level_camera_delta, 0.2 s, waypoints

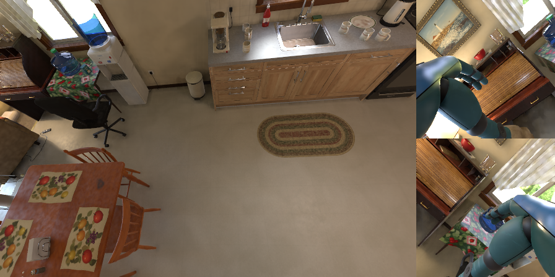R -2358 902 956, -1 97 26, -4 -26 97, 96, tips 15 -12 123, 21 106 124, 4 106 125. L -2659 905 945, -1 91 42, 4 42 -91, 81, tips 15 1 124, 21 -95 126, 4 -95 126. Base. Camera 2206, -11 88 45, 99 12 0

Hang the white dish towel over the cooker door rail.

R500500500500501499500 L500500500500499500499t500500500i500500500m500500500 B471502500
